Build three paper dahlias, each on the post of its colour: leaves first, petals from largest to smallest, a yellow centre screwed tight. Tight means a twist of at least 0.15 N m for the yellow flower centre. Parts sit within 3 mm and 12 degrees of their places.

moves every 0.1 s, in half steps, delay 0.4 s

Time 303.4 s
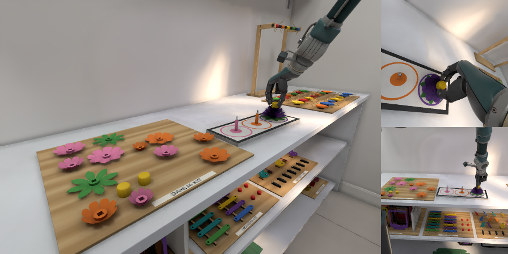C520 R580547436500600499461501592023t515527625i524565626m507566625r490540566l479539560e610432369

R497496497500532500500t501514497i499496498m500497498r500500497l500500498
R499498497500536500500t502518496i499493498m499494497
R499498497502538501500r500500497l501500497
R499498497500540500500i498492498m499492497r500500497
R501498498500538500500i498492497r500500497l501501497
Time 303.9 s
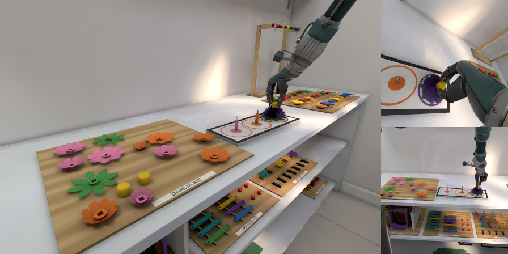C520 R580546436500600499473501596020t515528624i524562626m507564626r490540566l479539560e608430371

R501498498501538498500r500500497
R501498498501538498500
R499498497500538500500r500501497l500500498
R502498496500538500500
R499498497500538500500
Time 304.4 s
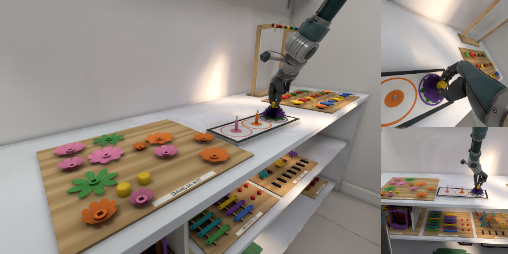C520 R580546436500600500511500599018t515530624i524562626m506563626r490540561l479540555e605429374

R499498497500538500500t502514496r500501498l500501498
R499498497500538500500
R499498497500538500500
R502498496500538500500r499501499l500501499
R500498496500538500500
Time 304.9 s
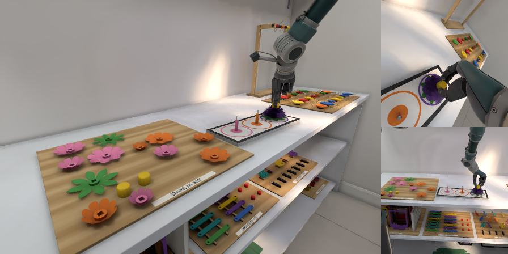C520 R580546436500600500545500589018t515530624i524562626m506563625r490541558l479540553e602432375

R499498497500538500500
R499498497500538500500
R499498497500538500500
R499498497500538500500
R500498496498538499500
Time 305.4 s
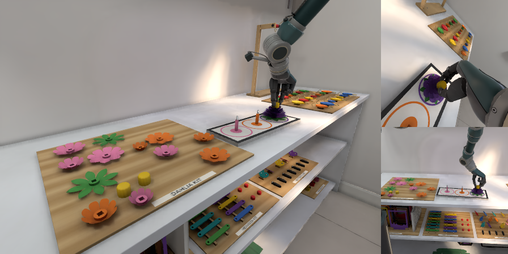C520 R580546436499600500574501568018t515530624i524562625m506563625r490542556l478542551e599436378

R500498496498538499500
R499498497500538500500
R499498497500538500500
R499498497500538500500e475514513
R499498497500538500500
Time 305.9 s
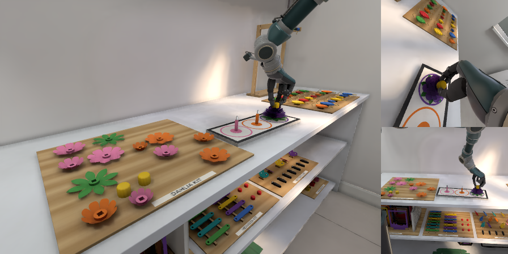C520 R580546436499600499591501541018t515530624i524562625m506563625r490542556l478542551e596439379

R499498497500538500500
R502498496500538500500
R502498496501538498500
R502498496501536498500
R502498496500528500500
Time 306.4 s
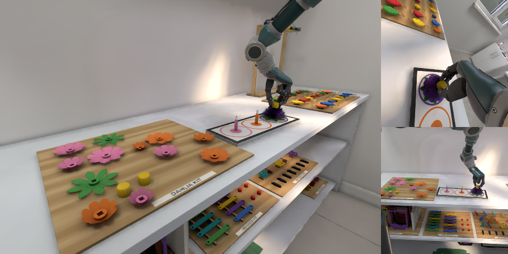C520 R580546436499600500600501503018t515530624i524562625m506563625r490542556l478542551e590444383

R502498496500518500500
R500498496500508500500
hold
hold
hold
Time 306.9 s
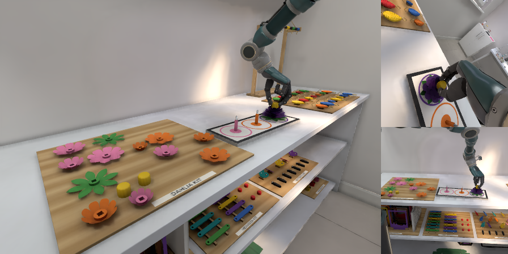C520 R580546436500600500597500476018t515530624i524562625m506563625r490542556l478542551e586447384

R502498496
R504500495
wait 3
Rt501511497i499494498m500495498r500501500
Rt500504499i500498499m500498499
Rt500499500i500501500m500501500r500499500
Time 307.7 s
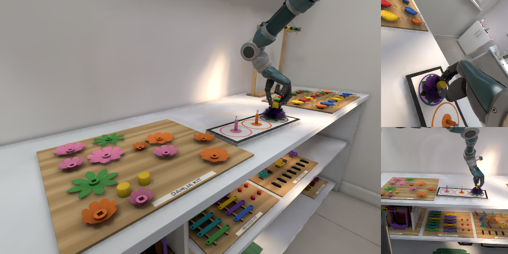C520 R580547436500600500597500474018t515529624i524562625m506563625r490542556l478542551e586447384

Rt500499500i500502500m500502500r500499500
Rt500499500i500502500m500502500
Rt500498500i500503500m500503500
Rt500495500i500507500m500506500r500500501l500499501
Rt501494500r500498503
Rt501497500r500499506l501498505
R499498497m501502500r500499504l501499504
Rt500501500r500500503
R499498497502496501500r500500502l501498503
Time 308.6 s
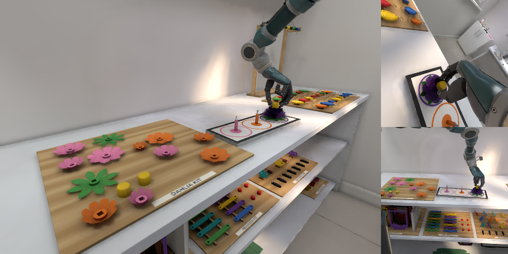C520 R581547436500600500597500474031t515523625i524569625m506569625r490541557l478541552e586447384

R500498496502488501500r500500502l500499503
R502496496500476500500r500500502
R502496496500466500500r500500502
R501496498500464500500r500500502l500500501
R501496498500462500500r500500502l500500501
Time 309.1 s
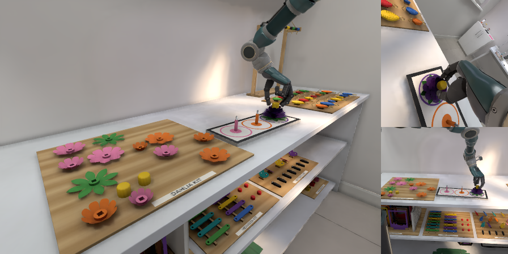C520 R580547436500600500598501478034t515522625i524570625m506571625r490540563l479538557e587446384

R501496498500462500500
R500498496500462500500
R499498497500462500500
R499498497502462501500
R501498498502462501500
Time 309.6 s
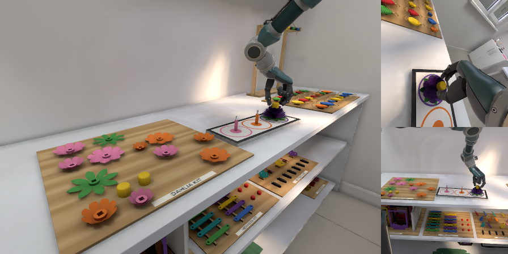C520 R581546436500600500599500511034t515522625i524570625m506571625r490540566l478539559e591443382

R502498496500462500500
R502498496500462500500
R499498497500462500500
R501498498500462500500
R499498497502462501500
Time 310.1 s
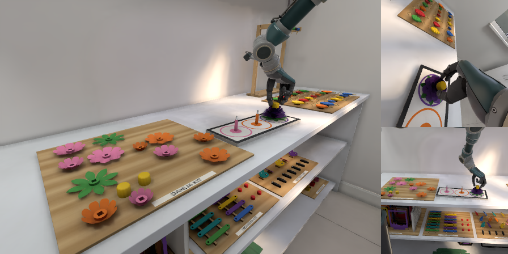C520 R580546436500600500591500542034t515522625i524570625m506571625r490540566l478539559e595440380

R499498497502462501500
R502498496500462500500
R502498496500462500500
R499498497499462502500
R499498497499462502500
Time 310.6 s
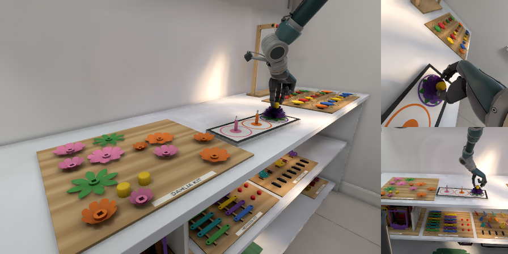C520 R580546436500600500567500574034t515522625i524570625m506571625r490540566l478539559e600435377

R501498498502462501500
R499498497502462501500
R499498497500464500500
R501498498500464500500
R501500498500462500500
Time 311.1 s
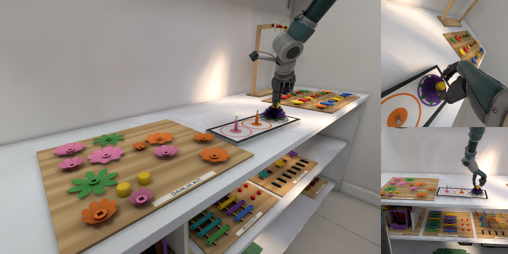C520 R580546436500600499541501591034t515522625i524570625m506571625r490540566l478539559e603431375

R499498497500462500500
R499498497500462500500
R498498499502462501500
R498498499502462501500
R498498499499462502500
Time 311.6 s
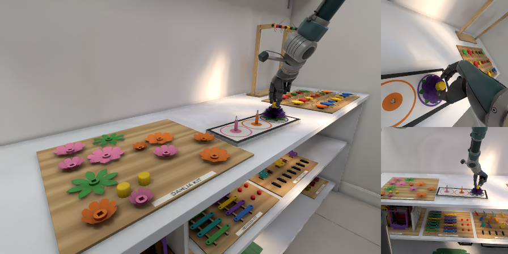C520 R580546436500600499506501600034t515522625i524570625m506571625r490540566l478539559e605429374

R499498497500464500500
R499498497500472500500
R497498497500484500500
R497498497500492500500
hold
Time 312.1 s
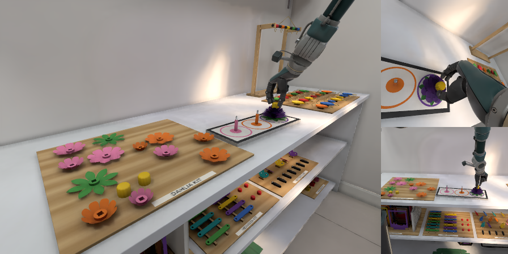C520 R580547436500600499468501595034t515522625i524570625m506571625r490540566l478539559e608430371

hold
R496494498
Rt500503500i500498500m500497500
R495494496t500506500i500496500m500495500
R494492493i500496500
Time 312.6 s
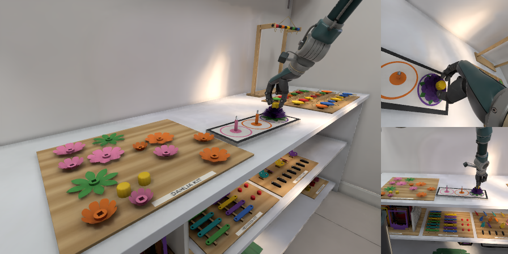C520 R580547436500600499461501592034t515522625i524570625m506571625r490540566l478539559e610432369

Rt500505500i500496500m500495500
R495494496500502500500t500499500i500496500m500495500
R497496497500506500500i500496500m500495500
R496496498500512500500i500495500m500495500
R496496498500522500500i500495500m500501500
R497496497500530500500i500495500m500501500
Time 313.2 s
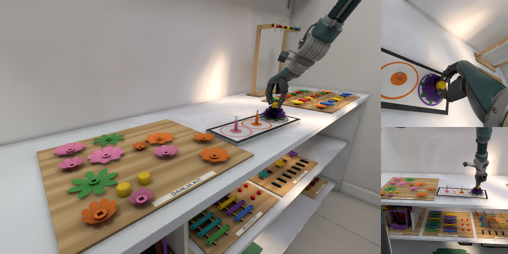C520 R580546436500600499461501592023t515527625i524565625m506564625r490540566l478539559e610431369

R498498495500536500500t500503500i500499500m500499500
R499500497500538500500t500508499i499498499m500495499r500500499
R499500497501538498500t501512497i499496498m499493497r500500497l501501498
R499500497501538498500i499495498m499493497
R502500496500538500500t502512497i499494498m499492497r500500497l501501497
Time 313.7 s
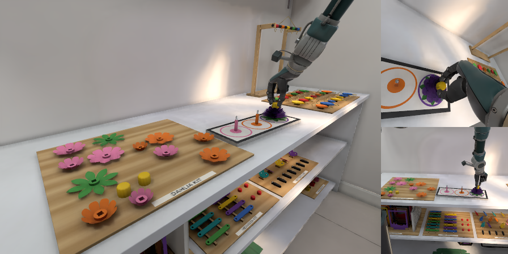C520 R580546436500600499482501598022t515525625i524560626m507564626r490540566l478539559e606428373

R502498496500538500500r500500497
R502498496500538500500l500500498
R499498497500538500500t501512497i499495499m500492497r500500497l500500498
R499498497500538500500
R499498497500538500500t501513497r500501497l500501498
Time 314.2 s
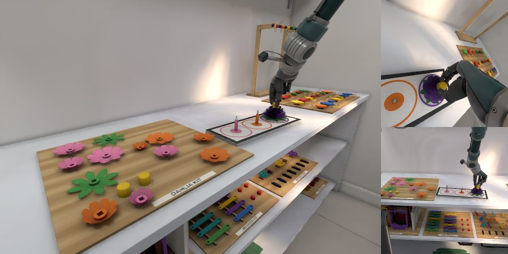C520 R580546436500600500518500598018t515528624i524559625m506562626r490540562l479540556e604429374

R499498497500538500500t502514496i499495498m500491497r500501497l500501498
R499498497500538500500t502515496i499494498l500501498
R499500497500538500500m500490496r500501498l500501498
R499498497500538500500
R499498497500538500500t502515496r500501499
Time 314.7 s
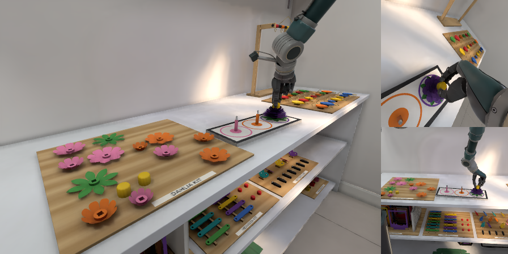C520 R580546435499600500548501588018t514528624i524559625m506562626r490541559l479540554e602431376

R499498497500538500500m499490496r499502499
R499498497498540499500
R499498497498538499500
R500498496500538500500
R500498496500538500500
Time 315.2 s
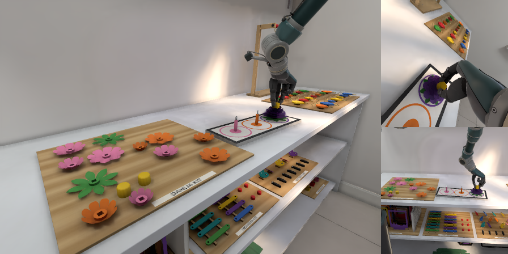C520 R580546435499600500575501566018t515528624i524559625m507562626r490542556l478542551e600435378

R499500497500538500500
R501500498500538500500
R499498497500538500500
R499498497500538500500e475516511
R499498497500538500500
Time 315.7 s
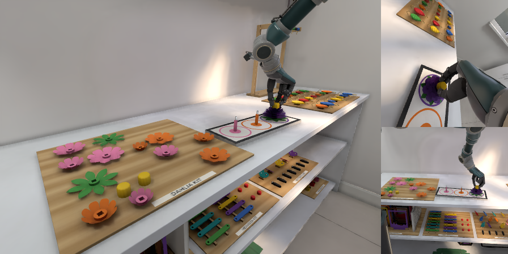C520 R580546435499600500594501535018t515528624i524559625m506562626r489543556l478542551e596440380

R499498497500538500500
R502500496500538500500
R500498496500536500500
R500498496500528500500
R499498497500518500500
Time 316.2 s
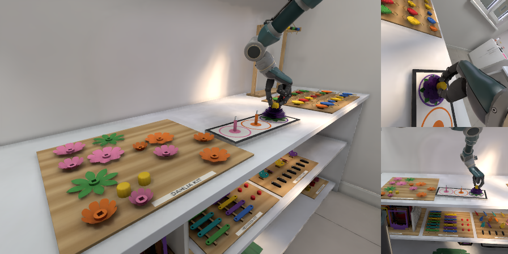C520 R580546435499600500600501496018t515528624i524558625m506562626r489543556l478542551e590445382

R499498497500510500500
hold
hold
Rt501512497i499496499m500491497
Rt500505499i500499500m500497499
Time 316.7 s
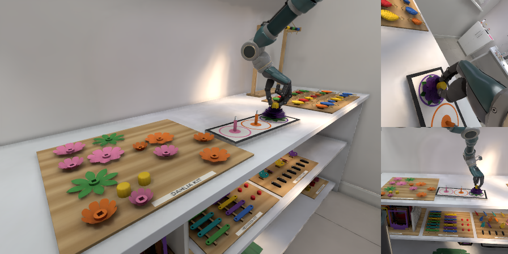C520 R580546435499600500597500474018t515528624i524558625m506562626r489543556l478542551e587448383

Rt500499500i500501500m500501500
hold
Rt500498500i500502500m500501500
Rt500498500i500502500m500502500
Rt500495500i500506500m500506500r500499501l500500501
Rt500495500i500510500m500508499r500498504l501498503
Rt500498500i500508500m500505499r500499503l501497504
Rr500499506l500499503
Rl501498503
R502498496500494500500r500500502l500500504
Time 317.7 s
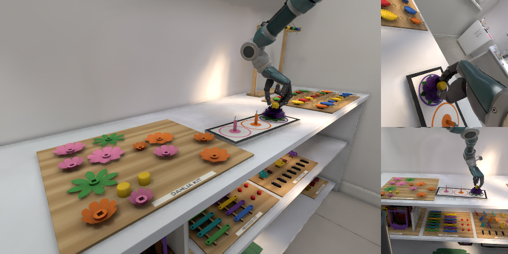C520 R580546435499600500597501474030t515522624i524566625m507569626r490542557l478541552e587448383

R502498496500488500500r500500502
R501496498500478500500r500500502l500501503
R499496497502468501500
R502496496502464501500r500500502
R502496496500462500500
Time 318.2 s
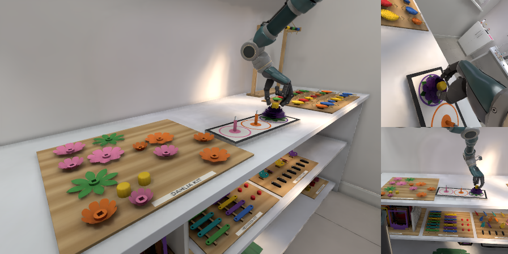C520 R580546435500600500598500478034t515522624i524570625m507571625r490541563l478539558e587447383

R501496498500462500500r500499501
R499498497500462500500
R499498497500462500500
R499498497500462500500
R502498496502462501500
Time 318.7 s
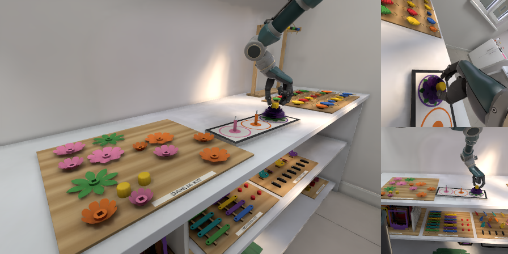C520 R580546435499600500599501511034t515522624i524571625m507571625r490541566l479539560e592443381

R502498496502462501500
R502498496500462500500
R499498497500462500500
R499498497502462501500
R501498498502462501500
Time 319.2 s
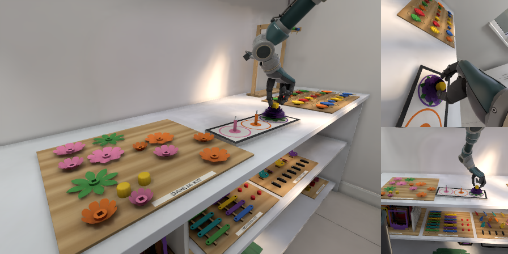C520 R580546435499600500589501545034t515522624i524571625m507571625r490540566l479539560e596438379

R501498498500462500500
R499498497500462500500
R499498497500462500500
R501498498500462500500
R501500498500462500500e514492493
